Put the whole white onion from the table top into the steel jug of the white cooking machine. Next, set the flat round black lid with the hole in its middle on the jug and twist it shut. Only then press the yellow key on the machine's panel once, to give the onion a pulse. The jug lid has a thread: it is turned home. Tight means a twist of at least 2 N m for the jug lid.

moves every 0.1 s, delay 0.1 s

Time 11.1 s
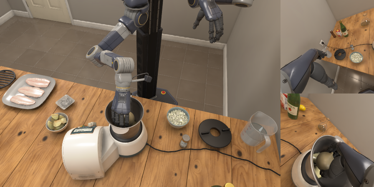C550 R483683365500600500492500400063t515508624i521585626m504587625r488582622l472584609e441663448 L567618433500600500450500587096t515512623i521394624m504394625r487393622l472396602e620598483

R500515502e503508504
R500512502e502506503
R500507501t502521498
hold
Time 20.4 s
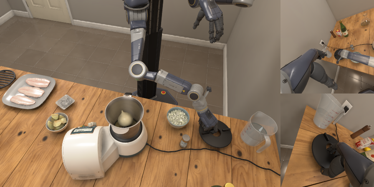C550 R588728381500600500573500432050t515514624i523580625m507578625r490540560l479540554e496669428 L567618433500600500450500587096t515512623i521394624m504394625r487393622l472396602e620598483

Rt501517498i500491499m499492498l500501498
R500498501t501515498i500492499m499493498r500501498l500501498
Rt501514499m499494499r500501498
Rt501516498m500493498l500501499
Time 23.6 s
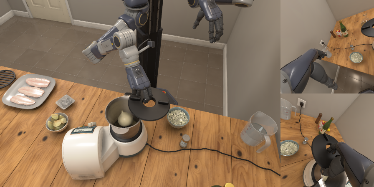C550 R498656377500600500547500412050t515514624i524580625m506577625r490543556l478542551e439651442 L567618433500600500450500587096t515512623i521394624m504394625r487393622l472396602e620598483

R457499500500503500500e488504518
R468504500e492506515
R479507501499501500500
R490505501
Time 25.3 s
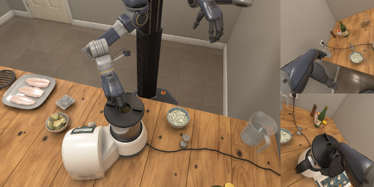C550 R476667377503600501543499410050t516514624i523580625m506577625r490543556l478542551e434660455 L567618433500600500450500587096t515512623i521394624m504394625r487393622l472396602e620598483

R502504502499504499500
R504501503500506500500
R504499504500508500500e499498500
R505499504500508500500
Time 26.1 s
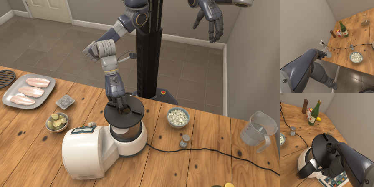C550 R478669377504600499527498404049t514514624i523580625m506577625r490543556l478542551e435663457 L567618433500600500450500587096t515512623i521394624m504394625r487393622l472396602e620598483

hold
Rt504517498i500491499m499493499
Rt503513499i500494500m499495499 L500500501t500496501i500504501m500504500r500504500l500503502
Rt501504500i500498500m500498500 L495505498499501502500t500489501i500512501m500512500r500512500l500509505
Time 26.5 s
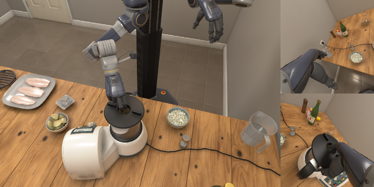C550 R478669377504600500526499404049t514514624i523579625m506577625r490543556l478542551e435663457 L567618433500600500450500587096t515512623i521395624m504394625r487393622l472396602e620598483

R501498502t500499500i500501500m500501500 L488512495498502505500t500489501i500514501m500512500r500512500
R501490502500500500500t500498500i500502500m500502500 L481519492498503508500t500488500i500511500m500512500r500512500l501509504
R501480502t500497500i500503500m500503500 L476523488497504511500t500488500i500511500m500512500r500512500l501510503
R501472501499499500500t500496500i500503500m500503499 L473526487496505514500t500489500i500509500m500511500r500511500l501510502
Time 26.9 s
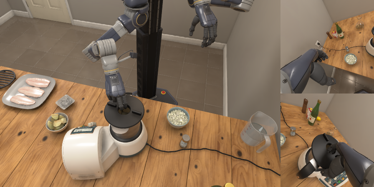C550 R478667377504600501526500404057t514510624i523583625m507581626r490543556l478542551e435662456 L560625429491600498454497589073t515497624i521411626m504409625r488409622l472407608e620603480

R501472502499496500500t501490500i500511500m500512499r500498503l501498502 L472528487495506515500t500491500i500504500m500502500r500506500l500506501e504531494
R501481501500491500500t501483500i500518500m500520500r500499503l501497504 L473528487494507516500t500498500i500502500m500502500l500502500
R501489498500487501500t501481499i500516500m500521500r500498506l500499504 L474526487495507517500t500494500i500504500m500503500r500501500l500501500
R501494496500484501500r500499504l500499503e500491494 L475525487495506517500t501483498i500511499m500507499l500501500
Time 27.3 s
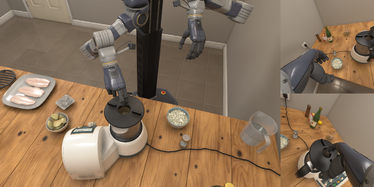C550 R478657377504600500535499406088t514496624i523599626m507598626r490542559l479540554e434656452 L547637423468595493463494593057t515488624i521418626m504416625r488417622l473415609e620616477

R502495495500482500500i500504499 L476525487495506516500t500497500i500502500m500501500r500501500
R502495495499482500500r500500502l500500502 L476525488495506516500t500506500i500497500m500499500
R502496496499482500500r500500502l501500502 L476525488495506517500i500494500
R502496496499482501500r500500502 L475526488495507517500e499539506
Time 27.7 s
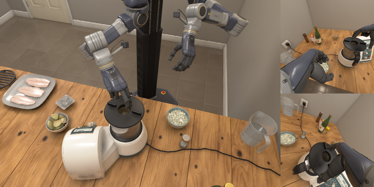C550 R479655374503600501559499419096t515488623i523605625m507606625r490541563l478539557e434652449 L534648416445583492474493596050t515485624i521420625m504419625r488418622l473416609e621633477

R503497496499482501500r500500502l501500502 L475526487494507516500
R503498496500482500500r500500502l500500502 L474527486494506516500
R502498495500482500500 L472528486495506517500
R502498495499482501500 L469531486495506517500e483535507
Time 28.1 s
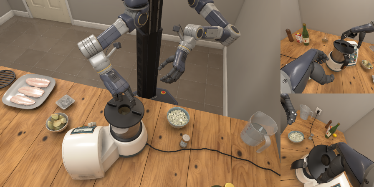C550 R480654372502600501579499439096t515488623i523605624m507606625r490541565l479539559e437650444 L522659410426567493486495599054t515488624i521419625m504418625r488418622l473416609e619650480

R502498495499482501500 L467533485495505516500
R502498496500482501500 L464533485496505513500
R503499496500482500500 L463531486497503509500
R503500495499482500500e510487486 L465526489498501505500
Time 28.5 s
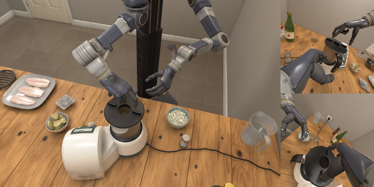C550 R481654369501600501593500463096t515488623i523605624m507606625r490541566l478539559e440645438 L506673403413549496495499600054t515488624i521419625m504418625r488418622l473416609e610663482

R503501494499482501500e511485486 L467522493
R503501495500483501500 L469518495
R503502496500486500500 L470516495
R502503498499489500500 L471515496e470495492
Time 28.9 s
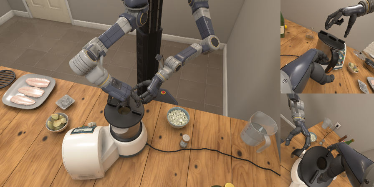C550 R482655366500600501599500489096t515488623i523605624m507606625r490541566l478539560e445639432 L491682399412547497496500600054t515488624i521419625m504418625r488418622l473416609e596666479

R501503500499492501500 L472514497
R500501501500495501500 L478511499
L485507500
R501499502500500500500 L493503501
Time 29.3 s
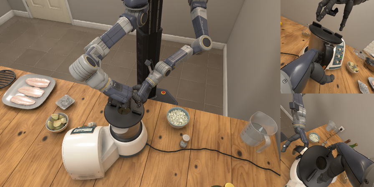C550 R482656365500600500600500500096t515488623i523605624m507606625r490541566l478539560e448637429 L480688397412547496496500600054t515488624i521419625m504418625r488418622l473416609e585664477

hold
hold
R501499502
hold
L500499502
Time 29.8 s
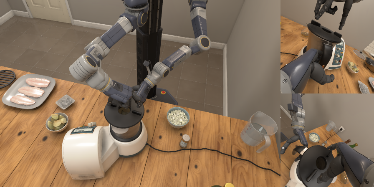C550 R482656365500600500600500499096t515488623i523605624m507606625r490541566l478539560e448637429 L479689397412547496495500600054t515488624i521419625m504418625r488418622l473416609e583664477

hold
R501500503
hold
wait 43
R500505502 Lt500496500i500503500m500503500r500503500l500502500
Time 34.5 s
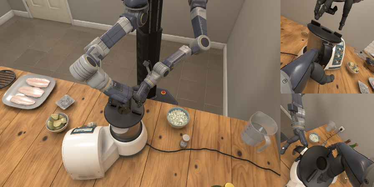C550 R482657365500600500600500499096t515488623i523605624m507606625r490541566l478539559e448638430 L479689397412547496495500600054t515488624i521419625m504418625r488418622l473416609e583664477

R500510503 Lt500494500i500505500m500505500r500505500l500504500
R500511503 Li500505500m500505500r500505500l500504500
R500509502 Lt500496500i500505500m500505500r500505500l500504500
R500508502 Lt500496500i500505500m500505500r500505500l500504500
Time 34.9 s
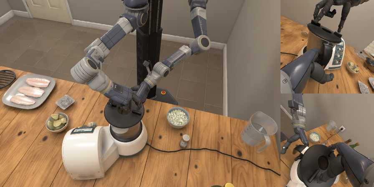C550 R482660365500600500600500499096t515488623i523605624m507606625r490541566l478539560e448640430 L479689397412547496495500600045t515483624i521423625m504423625r488422622l473420609e583664477

R501507502500501500500 Li500505500m500505500r500505500l500504500
R501504502500505500500 Lt500497500i500505500m500505500r500505500l500504500
R500501502500509500500 Lt500496500i500505500m500505500r500505500l500504500
R500501501500512500500 Li500505500m500505500r500505500l500504500
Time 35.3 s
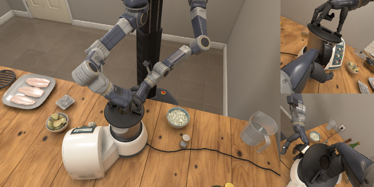C550 R482663365500600500600500496096t515488623i523605624m507606625r490541566l478539560e447643431 L479689397412547496495500600035t515479624i521429625m504429625r488428622l473425609e583664477

R501501500500515501500t501500500m499499501e492506509 Lt499496500i500505500m500505500r500505500l500504500
R501500501500517501500m498499501 Lt499496500i500505500m500505500r500505500l500504500
R501500502500518500500t504501501 Lt500496500i500505500m500505500r500505500l500505500
R501501501500519500500m496498501 L499499502t500496500i500505500m500505500r500505500l500505500
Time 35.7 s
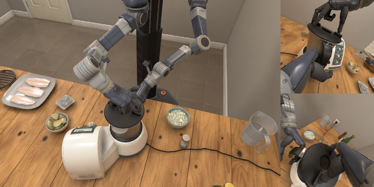C550 R482663365500600500597500476096t512487622i523605624m509608625r490541566l478539560e444646435 L479689397412547496495500600024t515475624i521436625m504435625r488435622l472430609e583664477

R501500501500519501500t505501501 L498499502t500495500i500501500m500505500r500505500l500505500
R501500501500519501500t506502501 L496499503t500495500i500499500m500505500r500505500l500506500
R500501500500519500500t508503502m495498501 L495499503t500495500i500498500m500505500r500505500l500506500
R500501500500520500500t511504502e494504508 L494499503t500495500m500505500r500505500l500506500
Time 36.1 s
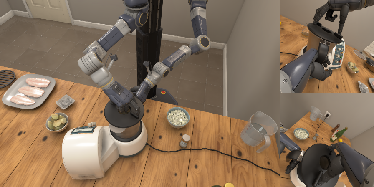C550 R483663365500600500589500455096t510485622i523605624m509607625r490541566l478539560e441650439 L479689397412546496495500600015t515470624i521439625m504441625r488440622l472436609e582664477

R500501500500520501500t513505503 L493499504t500495500m500505500r500506500l500506500
R500501500501519501500t516506503m493499500 L492499505t500495500m500505500l500506500
R501501500501517501500t519506503 L490499505t500495500l501500500
R501501500501516501500t522507504m492499500 L489499506t500495500
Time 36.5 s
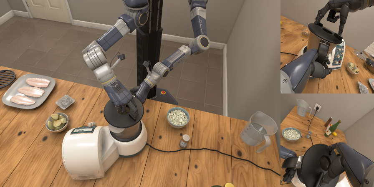C550 R483663365500600499575499434096t505485621i524605624m511606625r490541566l478539560e439652443 L478689396411546495494500600006t515463624i521437625m504448625r488448622l471443610e582664477

R500500500501516500500t524508504m491499500 L488499507t500495500
R500500500501517500500t526509504 L487499507t501493497i500505499m500502499l500502499
R501500500500517501500t529509504m490499500 L486500507t502483492i500511497m500505497
R501500501500516500500t531510504 Lt503473485i499516494m501508495
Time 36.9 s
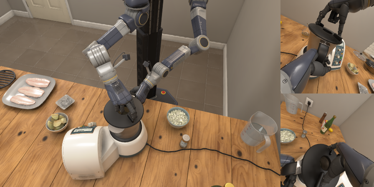C550 R483663365500600500565499424096t503485620i524605624m511606625r490541566l478539560e439653444 L478689396411545495494500600000t515458625i521437625m504450625r488449622l473442610e581664477

R501500501500515500500t532511504m489498501 Lt503475485i499514494m501508495l500501500
R501500500501513500500m488498501 Lt503478487i499515494m501507497r500501500
Rt536512505m487497501 Lm500507497
Rt537513505m486497501 Li499515494l500502500
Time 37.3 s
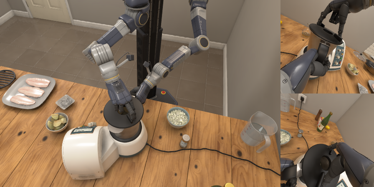C550 R483663365500600499556500417096t500486620i524606624m512607625r490541566l478539560e439654444 L478688395411544494493500600000t517449620i521441625m505453623r488449622l472444609e581664477

Rm485497501
R500500501500509500500t540514505m484496501
R500500501500505500500t541514504 L487500509l501502499
R500500501501500500500t542515504m483495500 L488500509l501503499
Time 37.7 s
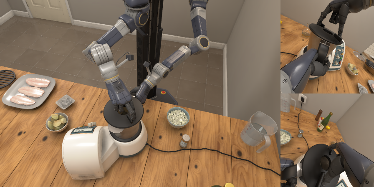C550 R483663365500600499557500418096t500487620i524606624m511607625r490541566l478539560e439654444 L478688396410544494494500600000t516448620i521441625m504455623r488450622l472444609e581664477

R501499501501496500500t539515504m483495500 L490500509l501502499
R501499501500493500500t537516503m483494500e501495496 L493500508
R501498501500492500500t533516502m486494500 L495500508
R501495502500492500500m488494500 L497500507l500501500
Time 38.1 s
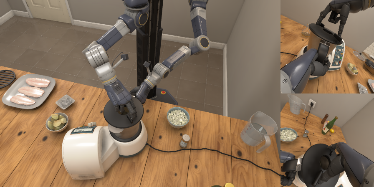C550 R482663365500600500571500430096t514487623i523606624m503607625r490541566l478539560e439652443 L478689396411544495494500600000t516448620i521441625m504455623r488450622l473444609e582664477

R501482503499495500500t524515501m490494500
R497468504499499500500t519513501m493494500
R482467509497504499500t515511501m496495499 L496499507
R465481515496508499500t498501501m501499500e483498519
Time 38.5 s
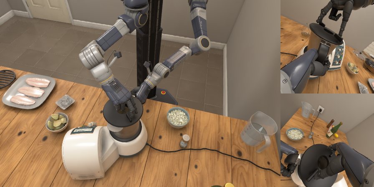C550 R481658365500600500581500441093t534496625i523606624m495603626r490541566l478539560e439648440 L479689396411545496495500600000t516448620i521441625m504455623r488450622l473443609e583665477

R459495517493511497500t484489499m509504500
R462500515491514496500t482487498m510505500
R467502514490515496500t487491498
R470504513489515497500t490496499m505502500
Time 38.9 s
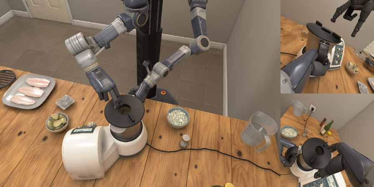C550 R465653371503599490571491430096t525492624i523606624m501605625r490541566l478539560e432652451 L478689397411546496496500600000t516448620i521441625m504455623r488450622l473443609e582665477

R472506512489514497500
R473507511490514496500m502500500
R475508510490514496500m501500500e514534520
R476510509489514496500e522538515
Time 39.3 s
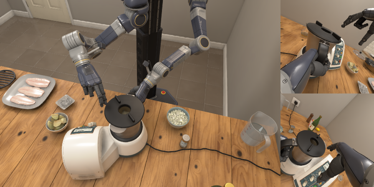C550 R453656374505596473553475419096t515488623i523606624m506606625r490541566l478539560e432664465 L478689397411546496496500600000t516447620i521441625m504455623r488450622l473443609e582665477

R478512508489514496500e526537514
R478513509490514496500e529535512
R479514508490514497500e533533511
R480516507490514497500e536531510
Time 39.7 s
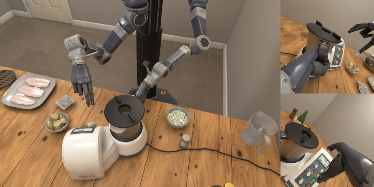C550 R442661377504590457532458415096t515488623i523606624m506606625r490541566l478539560e443681472 L478689397411546496496500600000t516447620i521441625m504455623r488450622l473443609e582664477

R481519506489515496500e541529508
R483522505489515496500e545527506
R486525503490514497500e546523506
R488528502490514497500e542518510
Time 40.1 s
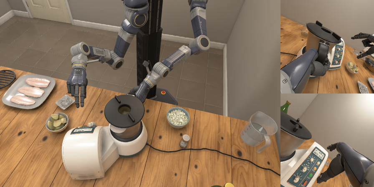C550 R433669378498582443510443418096t515488623i523606624m506606625r490541566l478539560e461694476 L478689397411546496496500600000t516447620i521441625m504455623r488450622l473443609e582664477

R490529501491513497500e537513515
R493528500491511497500e530509515
R497525499493509498500
R500521499495507498500
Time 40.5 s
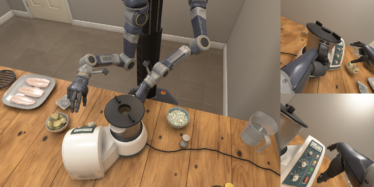C550 R429680377490575434494434425096t515488623i523606624m506606625r490541566l478539560e477700482 L478689397411546496496500600000t516447619i521441625m504455623r488450622l473443609e582664477

R501510499497504499500
hold
R500499502
hold
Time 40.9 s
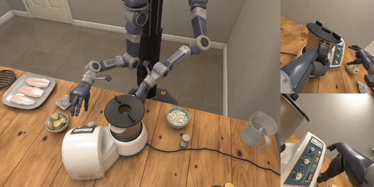C550 R428688376486571431486429431096t515488623i523606624m506606625r490541566l478539560e482701484 L478689397411546496496500600000t516447619i521441625m504455623r488450622l473443609e582664477

Ri500501500
Rt517506501i501507497m500503500r500499501
Rt546537497i502520490m500516497r500497515l500499506
Rt558568481i502530481m499529491r497523547l497508530
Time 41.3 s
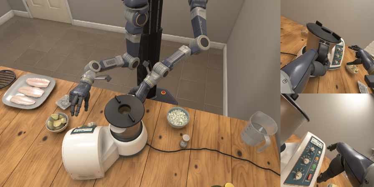C550 R428688376486571431486429431096t519489623i524606624m506607625r490540566l478539560e482701484 L478689397411546496496500600000t516447619i521441625m504455623r488450622l473443609e582664477

Rt537587461i503532475m498537482r493575547l487543543
Rt496580455i502519483m498528482r493604511l480575523
Rt480550470l482569497
Rt484521487i500500499m500505494r500524487l494532489
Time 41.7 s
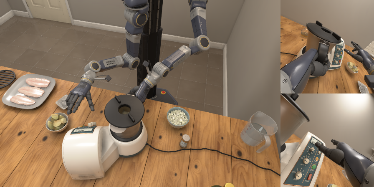C550 R428688376486571431486429431049t576580589i527641600m505647609r484611619l465581605e482701484 L478689397411546496496500600000t516447619i521441625m504455623r488450622l473443609e582664477

Rt492504500i496489511m500495504r500501498l500508493
Rt495487509i490460526m499454522r501475514l502497502
Rt489473512i491429527m500409506r503433511l506465511
Rt479460507i496422513m502407466r506409477l515430494
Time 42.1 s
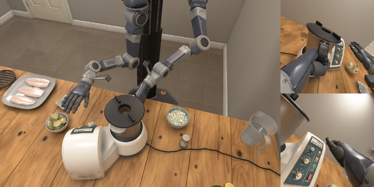C550 R428688376486571431486429431019t557598581i522628612m504637615r483632608l460614593e482701484 L478689397411546496496500600000t516447619i521441625m504455623r488450622l473443609e582664477

Rt469458495i499450501m503444454r506433452l516434466
Rt477471493i500480497r503473454l504464461
Ri500495499m500497491
Rt494496497i501496499m500499494r500500493l503500491
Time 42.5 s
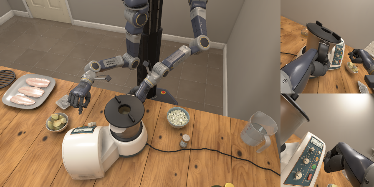C550 R428688376486571431486429431000t531555585i517554626m506544583r489541579l473540576e482701484 L478689397411546496496500600000t516447619i521441625m504455623r488450622l473443609e582664477

R501500500t498498499i500496499m500500495l502500495 Lt503481489
R501505492t498498499i500497499 Lt501494496i500507497m500494501r499492501l498496501
R502510485i500497499 Lt499522505i500490501m499480504r499479501l498486501
R502512483t499499500 Lt499540506i500478501m499465503r500468500l498477500
